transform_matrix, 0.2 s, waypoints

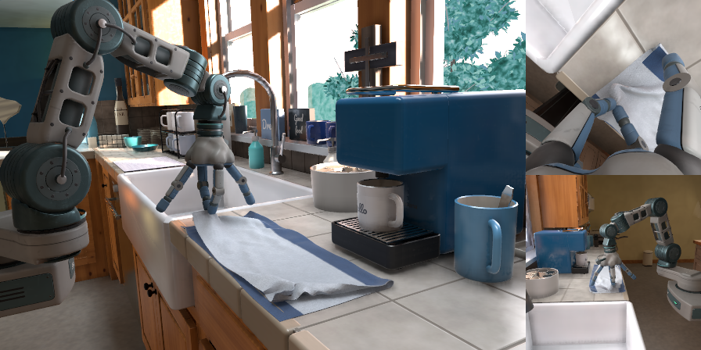R 475 -8 52, -8 -1 -100, 9 -100 0, 0, tips 0 -7 159, 107 0 151, 0 11 159, -114 0 147. Camera 174 -940 285, 42 89 -17, 90 -43 -5
matrix: 0.993 0.094 -0.078 0.475 0.094 -0.996 -0.007 -0.008 -0.078 0.000 -0.997 0.052; gripper: 0.000; thumb: 0.000 -0.007 0.159; index: 0.107 0.000 0.151; middle: 0.000 0.011 0.159; ring: -0.114 0.000 0.147

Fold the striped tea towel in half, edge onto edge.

matrix: 0.999 0.050 -0.016 0.459 0.051 -0.999 0.002 -0.004 -0.016 -0.003 -1.000 0.046; thumb: 0.000 0.002 0.155; middle: 0.000 0.001 0.154; ring: -0.114 0.000 0.146
